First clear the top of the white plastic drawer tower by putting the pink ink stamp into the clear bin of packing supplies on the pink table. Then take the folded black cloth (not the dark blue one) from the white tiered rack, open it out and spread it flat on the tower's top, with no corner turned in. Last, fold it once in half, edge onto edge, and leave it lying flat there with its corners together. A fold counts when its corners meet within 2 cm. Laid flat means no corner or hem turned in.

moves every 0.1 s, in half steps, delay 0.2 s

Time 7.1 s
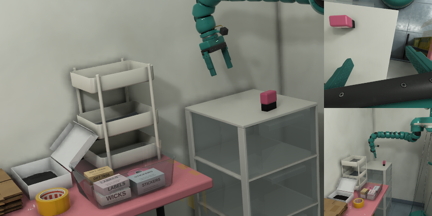C516 R551608724525595484437503422110e571528698

R603532512492512495491
R604532508492512495500
R598530507492510495493
R584526502494508496500
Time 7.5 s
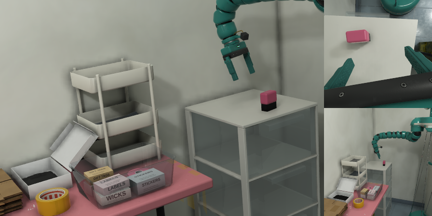C516 R573616728527593476431501427101e585531703

R564518501496506496500
R538508501498504498500
R516502499
hold
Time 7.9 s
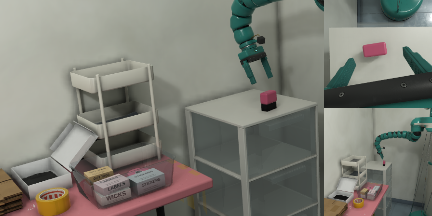C516 R589621729528591470427500431100e594533707

hold
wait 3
R502496494
hold
R502496496
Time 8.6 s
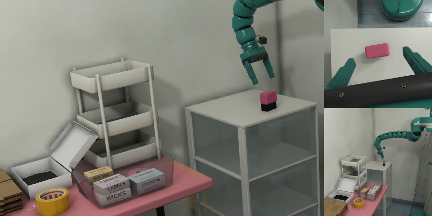C516 R589621729528591470427500432100e595533707

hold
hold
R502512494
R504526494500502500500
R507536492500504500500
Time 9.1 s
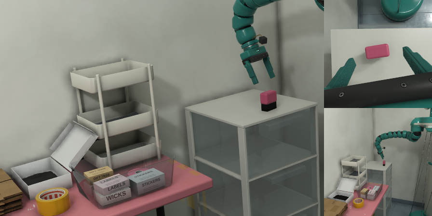C516 R590621729528591470427500432100e595532707

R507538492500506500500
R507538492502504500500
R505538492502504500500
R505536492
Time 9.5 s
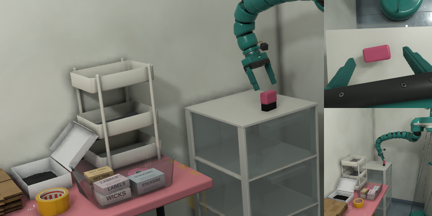C516 R591628728527591469425500434100e595537708

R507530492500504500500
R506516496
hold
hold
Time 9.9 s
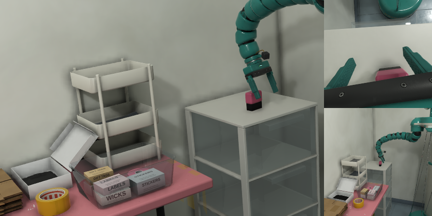C516 R592637727526591468423500436100e595542709

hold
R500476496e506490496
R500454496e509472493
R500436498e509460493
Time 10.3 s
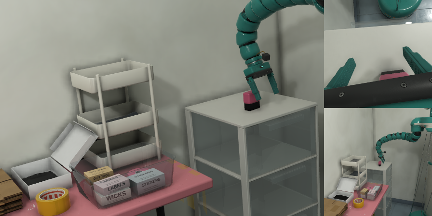C516 R592637727526591469423500436100e595542709

R496434498500498500500e507462490
R490450499500488500500
R482470503500478500500
R476486504498470500500
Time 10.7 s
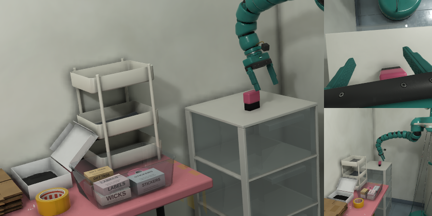C516 R592626727527591469424501435100e596534706

R474494504498466500500
R471500506500464500500
R469500506500462500500
R469500506500462500500
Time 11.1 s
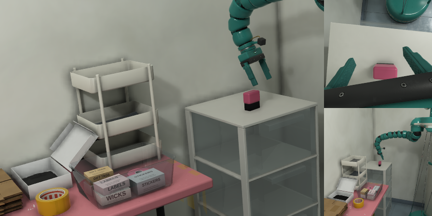C516 R587622728532591475438500421100e591533704

R469500508502464500500
R471500508502464500500
R471500508500464500500
R471500508500464500500
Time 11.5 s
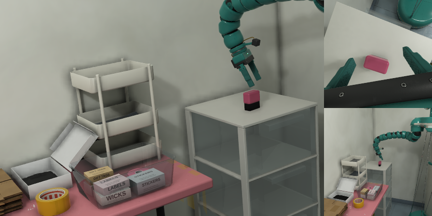C516 R580623730538591485462500408100e584534702

R471500506502466500500
R478498504502472500500
R486498503500480502500
R492498499
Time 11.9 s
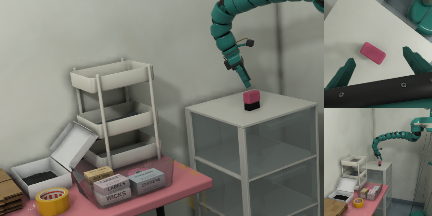C516 R574623732541591495487500401100e577535699

hold
R502498498502500500500
R502498498
hold
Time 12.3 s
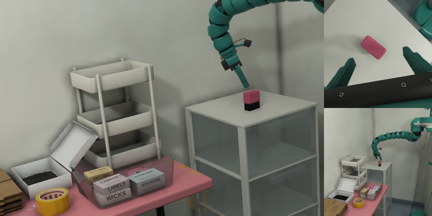C516 R571623733540591498496500400100e576535698

R504498496500508500500
R506500498500516500500
R508500501500526500500
R510500501500534500500
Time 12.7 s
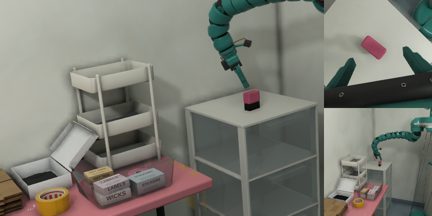C516 R572624733540591498492501400100e576535699

R510502501500536500500
R510504503500538500500
R508504501500538500500
R508502501500538500500e518522525
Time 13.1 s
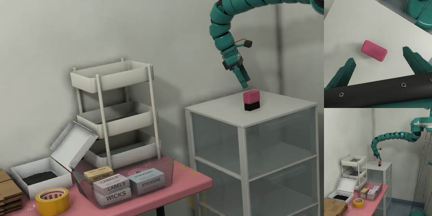C516 R573624734539591489472501404100e577536703

R510500503502538500500
R510504503500538500500
R508504499500538500500
R504504500500538500500
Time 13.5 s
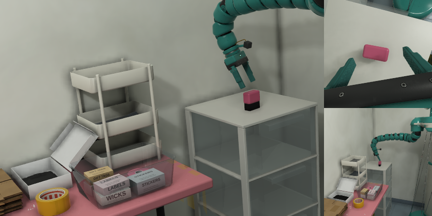C516 R574625735535591479446501416100e580539708

R504502500502536500500
R506508496500530500500e504492522
R508524495500518502500e501498518
R508538499e495516512
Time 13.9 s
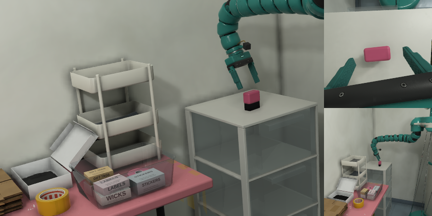C516 R575626736528591470425501434100e583543712

R508544497e491528507
R506538494e494528504
R504520496e498522500
hold
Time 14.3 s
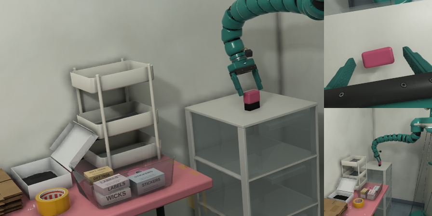C516 R577635735524591467420500440100e582545715

R500500496
hold
R500498498500500500460
R500498498500500500460
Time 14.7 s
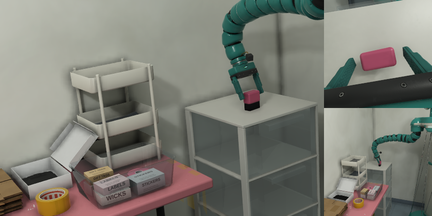C516 R577637735524591468420500440100e582546715

R500498496500500500460
hold
R502498498500500500479
hold
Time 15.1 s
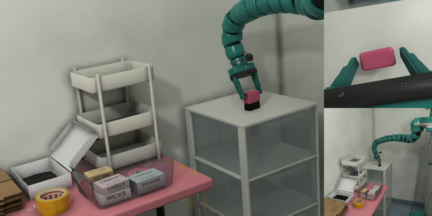C516 R577637735525591468420500440077e582546714

hold
hold
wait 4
R500476496
R498452496
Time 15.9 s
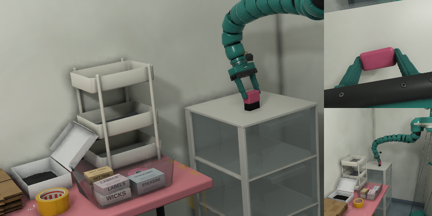C516 R577637735525591467420500440066e582546715

R490432495504504500500
R478426492506506500500e497442490
R461416489508512501500e506450478
R447414486512516503500e516474471
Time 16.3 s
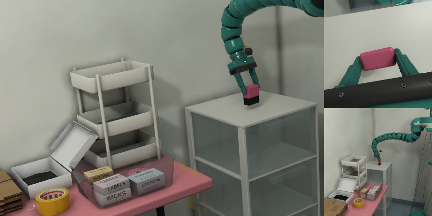C516 R577630735524592469419501441066e580537714

R439412486514518505500e518478469
R437412481514518507500e510468471
R435412481514520505500e494454473
R433414479514520505500e482454479
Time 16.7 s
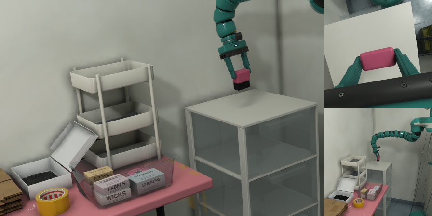C516 R566612733521595475414505449066e582527707

R431414481514520505500e484460479
R433416479516522505500e486470479
R430418473514522505500e484476479
R426422469510524507500e475478486
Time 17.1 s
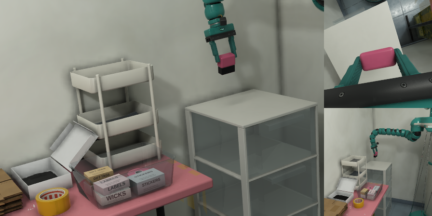C516 R552595729515597483408507462066e580517701

R424428466505524508500e471482492
R424434464505526510500
R421438460507526511500
R419442454507528509500
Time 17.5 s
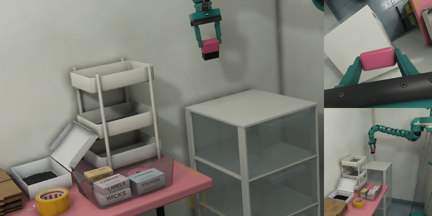C516 R537579724508599489402506479066e575512697

R413448450507528509500
R412458443503530508500
R412470439499530508500
R414482436497532508500e446504476
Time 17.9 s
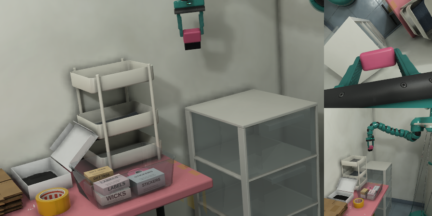C516 R519567715500600494400500499066e567507692

R415490432495532508500e442516476
R415496430493530508500e442516474
R415496428493530508500e442508470
R417496428493530508500
